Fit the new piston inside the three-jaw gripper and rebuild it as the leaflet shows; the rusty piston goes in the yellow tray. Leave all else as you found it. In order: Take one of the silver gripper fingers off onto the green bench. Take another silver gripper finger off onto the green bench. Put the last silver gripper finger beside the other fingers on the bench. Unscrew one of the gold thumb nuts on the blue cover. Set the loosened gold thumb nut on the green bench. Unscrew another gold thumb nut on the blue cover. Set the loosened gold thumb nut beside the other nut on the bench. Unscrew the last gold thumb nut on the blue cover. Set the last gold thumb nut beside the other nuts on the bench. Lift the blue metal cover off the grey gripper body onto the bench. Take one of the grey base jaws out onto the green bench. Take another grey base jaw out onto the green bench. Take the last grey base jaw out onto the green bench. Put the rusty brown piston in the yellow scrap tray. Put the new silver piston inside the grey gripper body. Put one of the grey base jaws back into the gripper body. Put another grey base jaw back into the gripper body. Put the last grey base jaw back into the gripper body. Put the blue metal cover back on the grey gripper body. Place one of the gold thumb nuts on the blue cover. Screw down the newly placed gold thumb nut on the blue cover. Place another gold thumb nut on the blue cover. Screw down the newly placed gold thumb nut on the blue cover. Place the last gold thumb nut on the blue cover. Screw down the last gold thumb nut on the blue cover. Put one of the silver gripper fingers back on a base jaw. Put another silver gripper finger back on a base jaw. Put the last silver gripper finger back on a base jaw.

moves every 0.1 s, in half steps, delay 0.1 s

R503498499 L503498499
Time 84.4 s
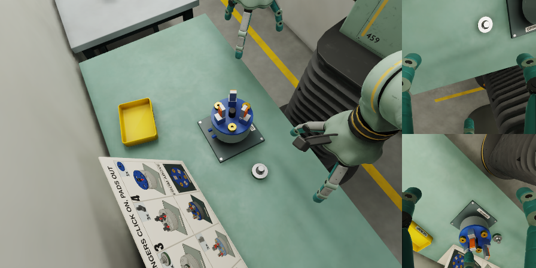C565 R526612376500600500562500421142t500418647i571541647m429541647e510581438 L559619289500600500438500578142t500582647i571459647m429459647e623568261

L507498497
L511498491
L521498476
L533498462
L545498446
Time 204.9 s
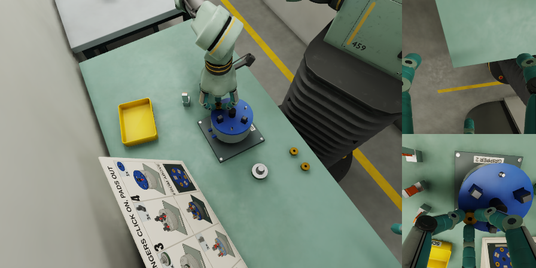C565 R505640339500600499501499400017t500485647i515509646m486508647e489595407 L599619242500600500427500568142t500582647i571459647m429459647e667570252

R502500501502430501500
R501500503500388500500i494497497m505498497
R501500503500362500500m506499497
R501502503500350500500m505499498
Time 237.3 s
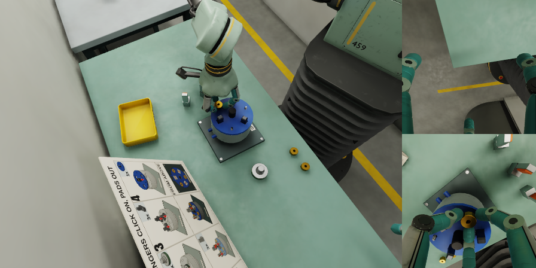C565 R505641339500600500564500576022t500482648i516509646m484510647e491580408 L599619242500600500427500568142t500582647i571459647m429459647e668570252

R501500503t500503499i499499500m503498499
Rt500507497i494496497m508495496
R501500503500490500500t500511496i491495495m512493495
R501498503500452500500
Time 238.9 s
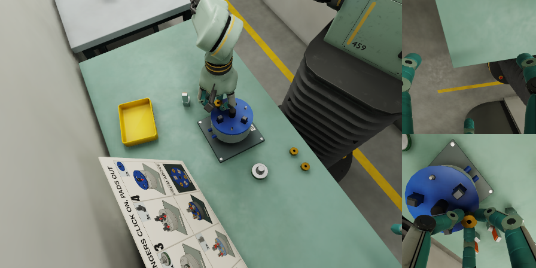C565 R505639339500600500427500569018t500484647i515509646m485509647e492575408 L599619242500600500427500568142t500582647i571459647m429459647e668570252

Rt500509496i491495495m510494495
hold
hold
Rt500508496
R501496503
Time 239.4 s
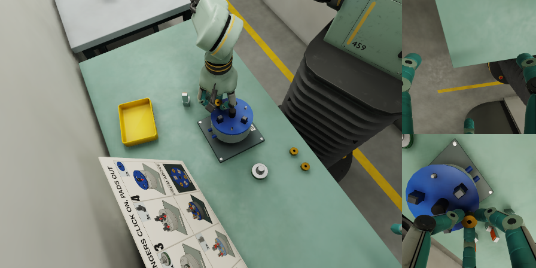C565 R505639339500600500426500567019t500484647i515509646m485509647e492575408 L599619242500600500427500568142t500582647i571459647m429459647e668570252

R501484503
R506468502500502500500
R527452495500510500500
R554448486500522500500
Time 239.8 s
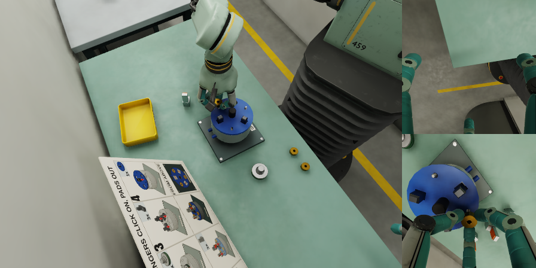C565 R505638339500600500426500567019t500484647i515509646m485509647e493574408 L599619242500600500427500568142t500582647i571459647m429459647e668570252

R590462476500534500500
R618482470500544500500
R634506467500548500500
R639526467500550500500
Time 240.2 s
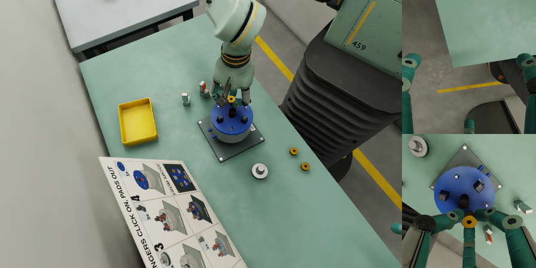C565 R516632336500600500437500578019t500484647i515509646m485509647e494570403 L599619242500600500427500568142t500582647i571459647m429459647e668570252

R636544468500552500500t500509496i489494494m511492494e517520393
R630560468500554500500t500508497i490495495m510493495e519532387
R620578470499554497500e520548390
R606594474499554497500t500509496i489494495m512493494e520568394
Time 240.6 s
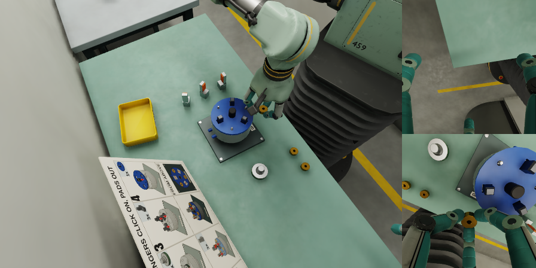C565 R537637330499600500460499592019t500483647i515509646m485509647e497572387 L599619241500600500427500568142t500582647i571459647m429459647e667570252

R586610481499552497500t500509496i491495495m511494494
R567618487498550499500t500510496i489494495m512493494
R543612493498544499500t500508496i491495495m511494494
R527598497498536499500t500509496i490494495m511493494
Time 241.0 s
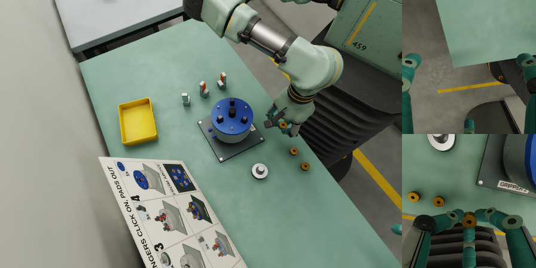C565 R552654326500600500487499599019t500483647i515509646m485509647e500583371 L599619241500600500427500568142t500582647i571459647m429459647e668570252

R513574500498524499500t500510495i488493494m512492493
R506552502t500509496i490494495m511493494
R501530503t500508497m510494495
Ri490495495
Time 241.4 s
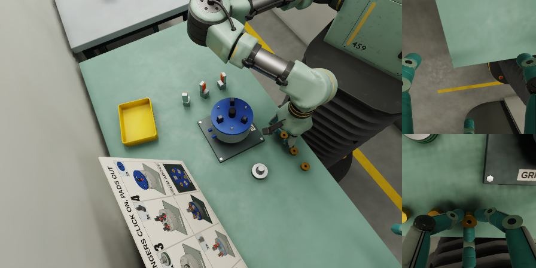C565 R555667326500600500503500600018t500484647i515509646m485509647e501594367 L599619241500600500427500568142t500582647i571459647m429459647e668570252

R501502503500500500500
hold
Rt500509496i489494495m512493494
Rt500511495i488493493m513492493
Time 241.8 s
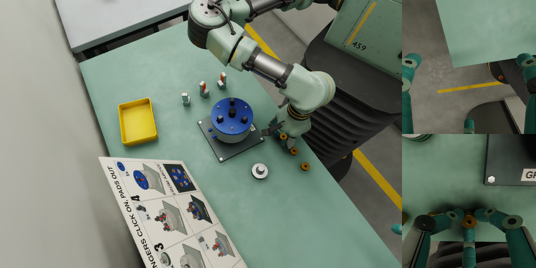C565 R555669325500600500504500600019t500483647i515509646m485509647e501596367 L599619241500600500427500568142t500582647i571459647m429459647e668570252

Rt500508496i490494495m511494495
Rt500503499i497498499m504498499
Rt500499500i501501500m499500500
Rt500498500i502501500m498501500
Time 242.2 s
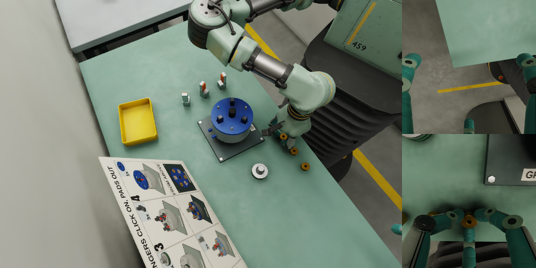C565 R555669325500600500504500600019t500483647i515509646m485509647e501596367 L599619241500600500427500568142t500582647i571459647m429459647e668570252

Rt500497500i503502500m497502500
Rt500496500i503502500m496502500
Rt500494500i504503500m496502500
Ri502501500
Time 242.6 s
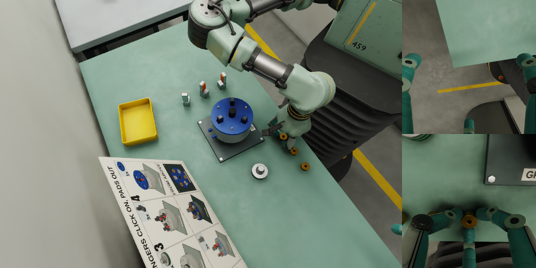C565 R555669326500600500504500600026t500480647i518511646m482511647e501596367 L599619241500600500427500568142t500582647i571459647m429459647e668570252

Rt500498499
hold
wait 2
R499494502
R499482502
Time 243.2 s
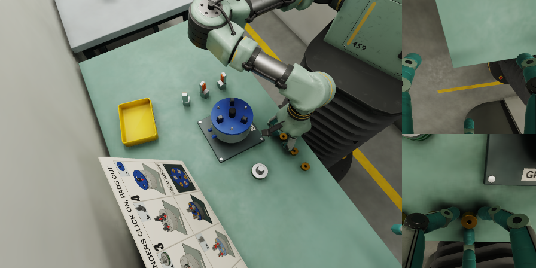C565 R555669326500600500504500600032t500476646i520512646m479512647e501596367 L599619241500600500427500568142t500582647i571459647m429459647e668570252

R499466504m501499499
R496438505t500506498i493496497m509495496
R490412505t500501500i499499500m501499499
R471390508t500508497i490494495m511494495
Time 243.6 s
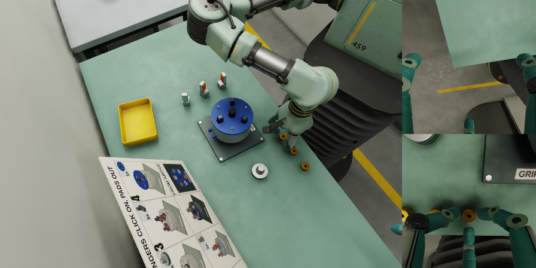C565 R555663326500600500504500600025t500479645i518510645m483510645e501593367 L599619241500600500427500568142t500582647i571459647m429459647e668570252

R451378511500502500500t500498501i502501501m498501501
R425380517i503502502m496502502
R407388521t500496502
R391402523
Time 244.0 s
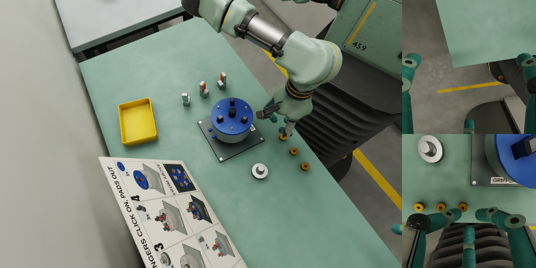C565 R547646327500600500505500600026t500478646i518510646m483510646e499581375 L599619241500600500427500568142t500582647i571459647m429459647e668570252

R379416525
R372434527
R371452526500502500500
R390482525
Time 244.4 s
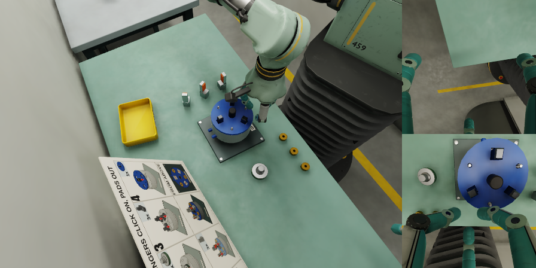C565 R528633330500600500505500600029t500478646i519511647m480511646e496573391 L599619242500600500427500568142t500582647i571459647m429459647e668570252

R416510520
R450526513
R476532506
R490530503
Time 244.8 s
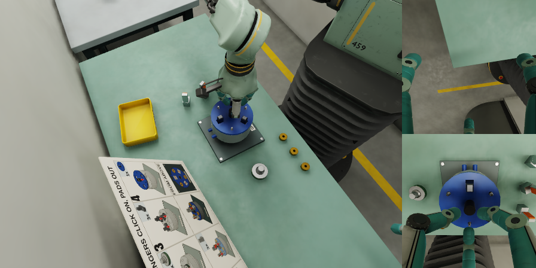C565 R515634333501600500506500600029t500478646i519511647m480511646e494573400 L599619242500600500427500568142t500582647i571459647m429459647e668570252

R499530502
R501528503
R501526503
R501518503
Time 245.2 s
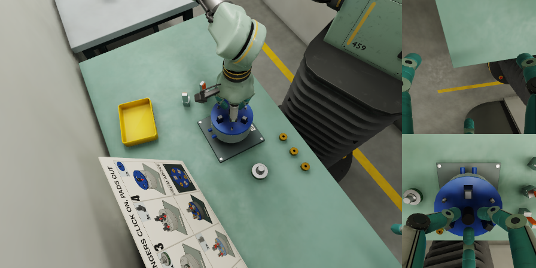C565 R515639333500600500506500600029t500478646i519511647m480511646e493577400 L599619242500600500427500568142t500582647i571459647m429459647e668570252

hold
hold
Rt500504500i496498500m504498500
Rt500505500i495497500
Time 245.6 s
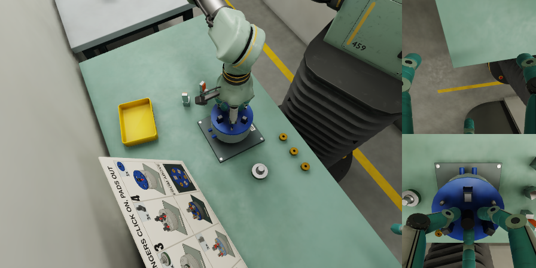C565 R515641333500600500506500600029t500478646i519511647m480511647e492578400 L599619242500600500427500568142t500582647i571459647m429459647e668570252

Rm504498500
Rt500505500i495497500m504498500
Rt500499500i495497500m504498500
Rt500499500i495497500m504498500
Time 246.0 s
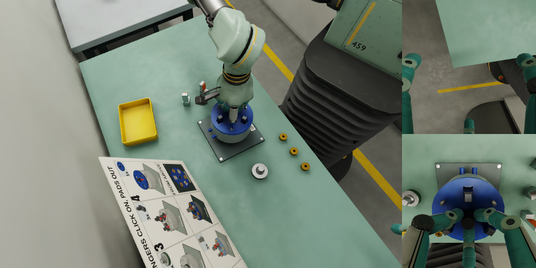C565 R515641333500600500506500600018t500482647i514508647m485509647e492578400 L599619241500600500427500568142t500582647i571459647m429459647e668570252

Rt500506498i493496496m506496497
Rt500519491i479488485m521488486
Rt500529483i468481472m532482473
R502498501t500531480i465479468m535480469
Ri467479469
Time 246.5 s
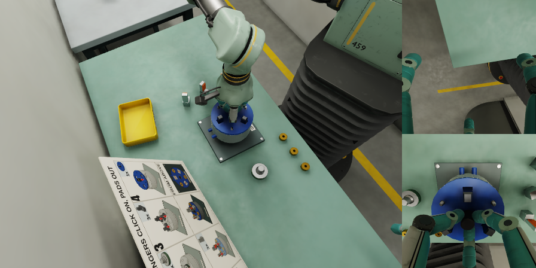C565 R515641333500600500506500600013t500484646i511507646m488508646e492578400 L599619241500600500427500568142t500582647i571459647m429459647e668570252

Rm533479470
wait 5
R502494501
hold
hold
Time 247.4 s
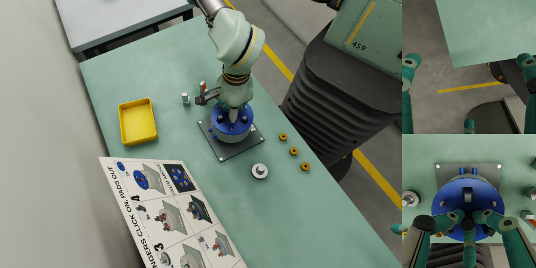C565 R515641333500600500506500600013t500484646i510507646m488508646e492578400 L599619242500600500427500568142t500582647i571459647m429459647e668570252

hold
R502490501
R501482503
R501476503
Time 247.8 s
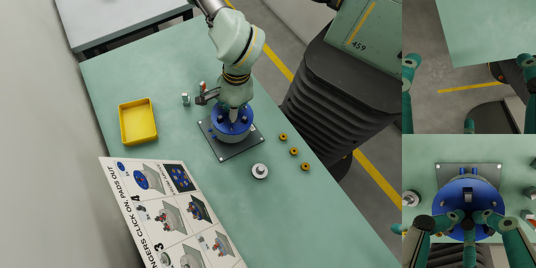C565 R515641333500600500506500600013t500484646i510507646m488508646e493578400 L599619242500600500427500568142t500582647i571459647m429459647e668570252

R503472503i468479471
R504472501
R504470501
R502470501
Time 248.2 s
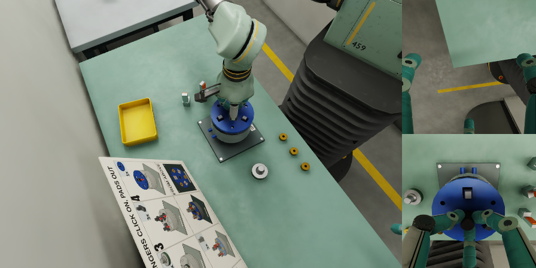C565 R515638333500600500506500600013t500484646i510507646m488508646e493576400 L599619242500600500427500568142t500582647i571459647m429459647e668570252

R501470503
R502464501
R503460497
R509456471
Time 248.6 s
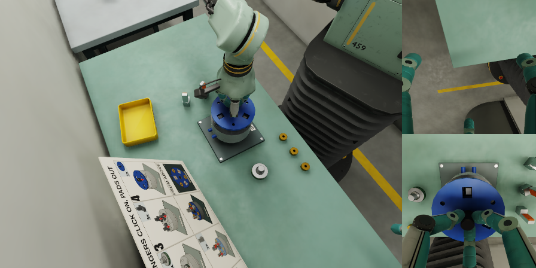C565 R515633333500600500506500600013t500484646i510507646m488508646e494573400 L599619242500600500427500568142t500582647i571459647m429459647e668570252

R518460441
R526480407
R532504386
R535528374
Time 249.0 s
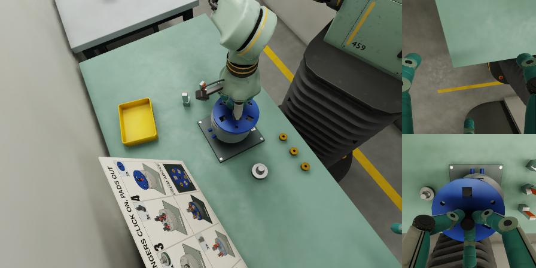C565 R517628323500600500506500600013t500484646i510507646m488508646e498570388 L599619242500600500427500568142t500582647i571459647m429459647e668570252

R535544372
R536552375
R536558377
R534564380
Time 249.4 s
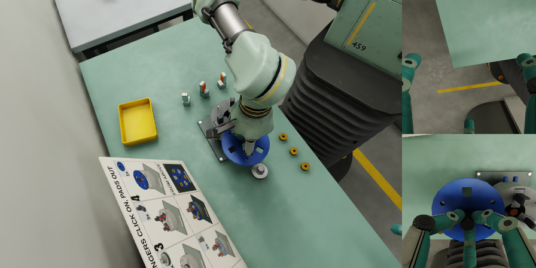C565 R522634305500600501506499600012t500484646i510507646m488508646e502573373 L599619241500600500427500568142t500582647i571459647m429459647e668570252

R534568382
R533572384
R532574386t500530480i468480472m532478470
R530580392
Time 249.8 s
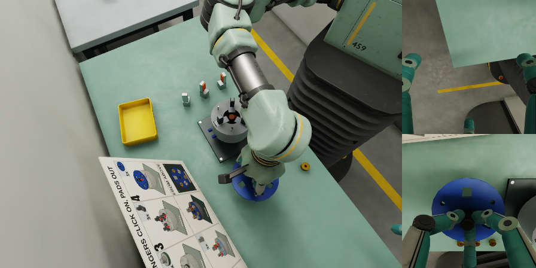C565 R527644286500600501506499600012t500484646i510507646m488508646e512580355 L599619241500600500427500568142t500582647i571459647m429459647e668570252

R527582401
R521578422
R516568446
R509554471
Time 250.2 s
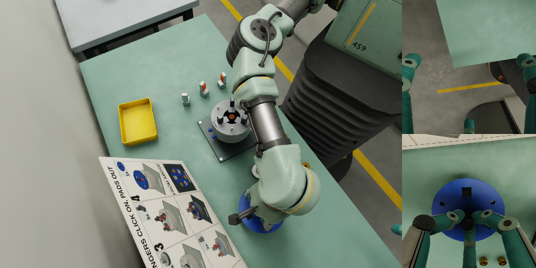C565 R532657269500600501506499600012t500484646i510507646m488508646e525591340 L599619241500600500427500568142t500582647i571459647m429459647e668570252

R504540489
R501524498
hold
hold
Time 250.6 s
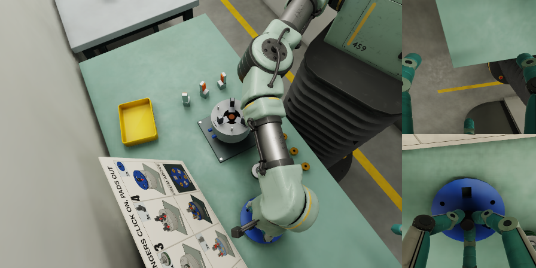C565 R533666265500600500506500600012t500484646i510507646m488508646e529597336 L599619241500600500427500568142t500582647i571459647m429459647e668570252

hold
Rt500530479i469480473m532477470
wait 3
R500496506
R499496508
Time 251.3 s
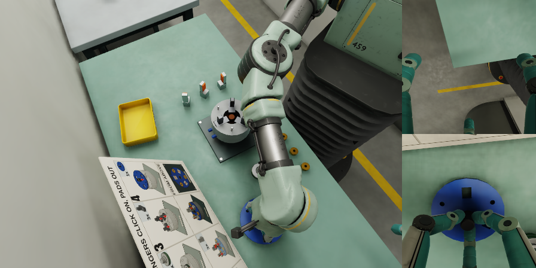C565 R533666265500600500506500600012t500485646i510507646m488508646e529597336 L599619241500600500427500568142t500582647i571459647m429459647e668570252

hold
hold
hold
hold
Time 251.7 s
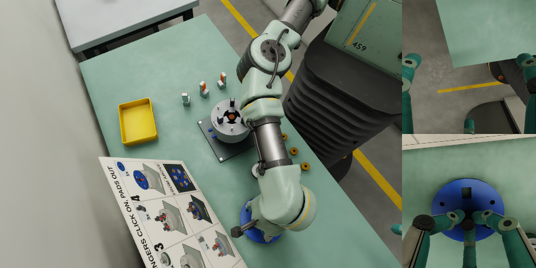C565 R532666266500600500506500600012t500485646i510507646m488508646e529597336 L599619241500600500427500568142t500582647i571459647m429459647e668570252

R500498504t500517492i483488489m518486488
R500496504t500500499i499500500m501500500
Rt500498500i501501500m499501500
Rt500498500i502501500m498501500
Rt500497499i503501499m497501499
Rt500496500i507503500m496502500
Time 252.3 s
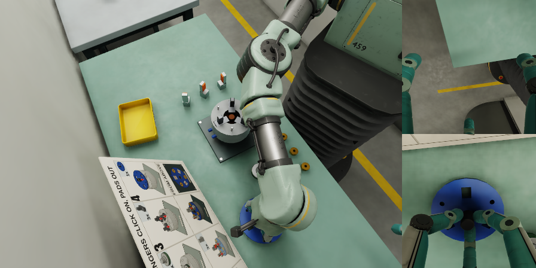C565 R532666266500600500506500600018t500481646i512509646m486510646e529597336 L599619241500600500427500568142t500582647i571459647m429459647e668570252

Rt500496500m495501500
Rt500498501
Ri503501500
hold
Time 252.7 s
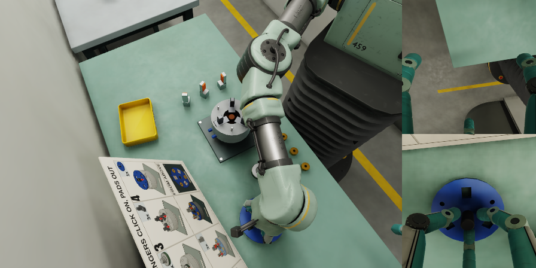C565 R532666266500600500506500600029t500477646i519512646m481511646e529597336 L599619241500600500427500568142t500582647i571459647m429459647e668570252

R500490504
R500478504
R500456506500502500500t500499500i501500500m499501500
R500432511500508500500
R495414530500518500500
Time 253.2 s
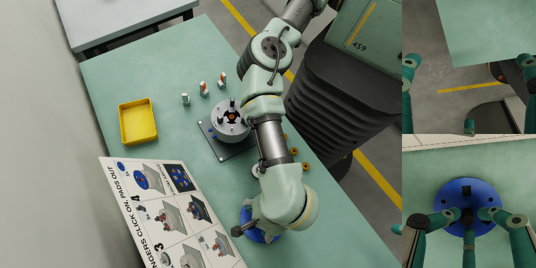C565 R532661266500600500507500600030t500477647i520512646m480512646e529594336 L599619241500600500427500568142t500582647i571459647m429459647e668570252

R489406558500530500500
R482408587500540500500
R476418609500546500500
R473428622500548500500
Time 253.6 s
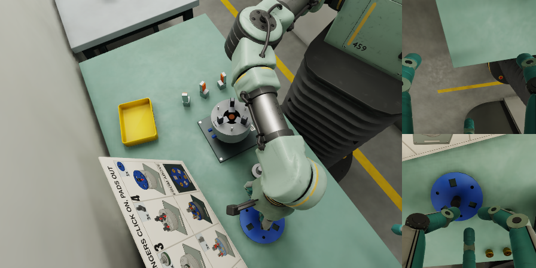C565 R531649274500600500522500598031t500477647i520512646m480512646e522586343 L599619241500600500427500568142t500582647i571459647m429459647e668570252

R473440629500548500500
R473446633501548498500
R473454635501548498500
R470458636501548498500
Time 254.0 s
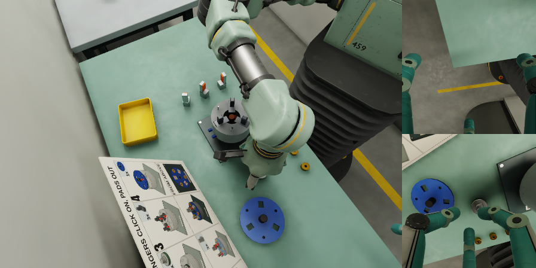C565 R526639293499600499546501589031t500477647i520512646m480512646e509578360 L599619241500600500427500568142t500582647i571459647m429459647e668570252

R470462636503548499500
R471468639503548499500
R471472639503550499500
R471480641501550498500
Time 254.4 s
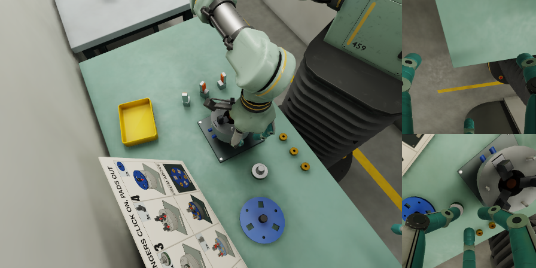C565 R521634314500600499568501574031t500477647i520512646m480512646e499574379 L599619241500600500427500568142t500582647i571459647m429459647e668570252

R471486641500548500500
R473500629500544500500
R479522607502538501500
R484538575503530499500
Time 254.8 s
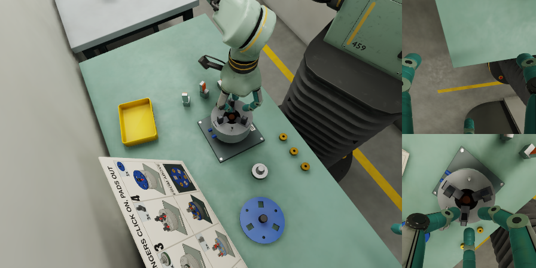C565 R517632335500600499584501554031t500477647i520512646m480512646e493575400 L599619242500600500427500568142t500582647i571459647m429459647e668570252

R492546544
R497544520
R500540506
R501532503
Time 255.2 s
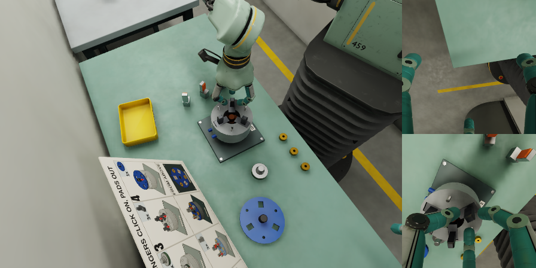C565 R515640342500600500589500545031t500477647i520512646m480512646e491581409 L598619242500600500427500568142t500582647i571459647m429459647e667570252

hold
hold
hold
Rt500508500i493496500m506496500
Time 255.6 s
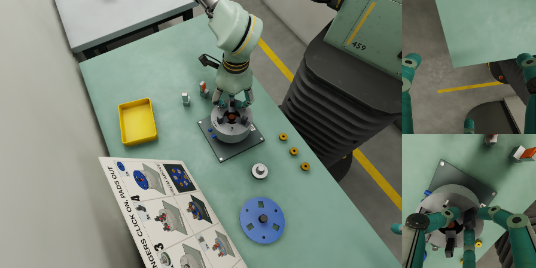C565 R515643342500600500589500545031t500477647i520512646m480512646e491582408 L599619242500600500427500568142t500582647i571459647m429459647e667570252

Rt500512500i490494500m510494500
Rt500512500i490494500
Rt500502499i497498499m503498499
Rt500504497i494496496m507496496
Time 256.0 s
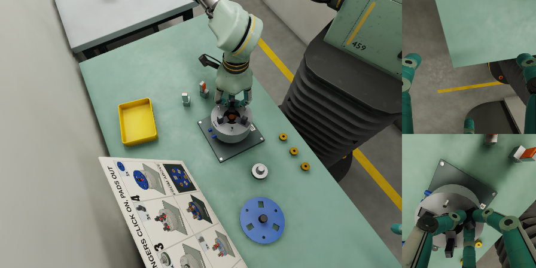C565 R515643342500600500589500545013t500487647i512507647m487508647e491582408 L599619242500600500427500568142t500582647i571459647m429459647e668570252

Rt500508494i489494492m512493492
Rt500511494i488494492m513492492
Ri490494494
Rm511491493
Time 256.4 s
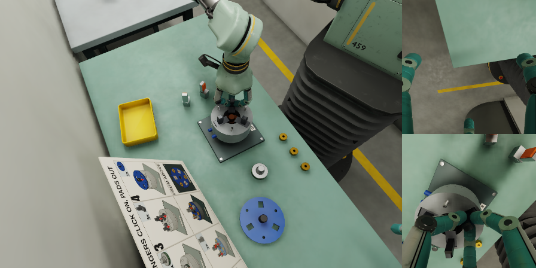C565 R515643342500600500589500545008t500488645i509505644m489508645e491582408 L599619242500600500427500568142t500582647i571459647m429459647e668570252

Ri491495496m511490493
Rt500510495
hold
hold
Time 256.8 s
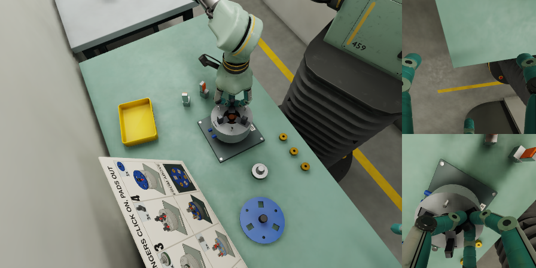C565 R515643342500600500589500545008t500488645i508505644m489508645e491582408 L599619242500600500427500568142t500582647i571459647m429459647e668570252

Rt500511495m511489492
Rm512489492
R503498499m512488492
hold
hold
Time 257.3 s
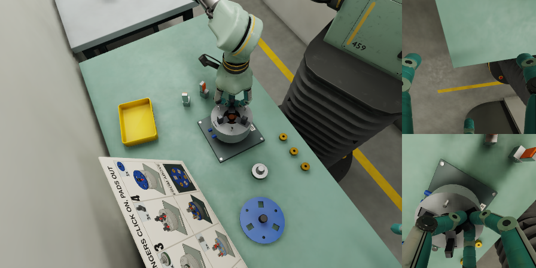C565 R515643342500600500589500545008t500488645i508505644m489507645e491582408 L599619242500600500427500568142t500582647i571459647m429459647e668570252

hold
hold
R502486501
R501474503i492495495m511487491
R501460503
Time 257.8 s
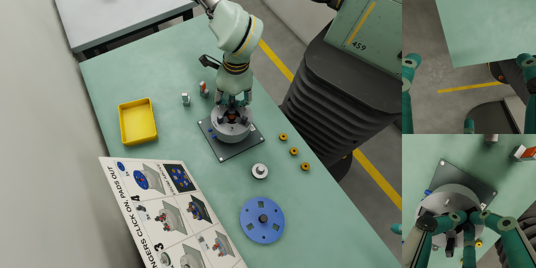C565 R515643342500600500589500545008t500488645i508505644m489507645e491582408 L599619242500600500427500568142t500582647i571459647m429459647e667570252

R499450504
R484438513
R462432526t499512494i493496496
R434444546
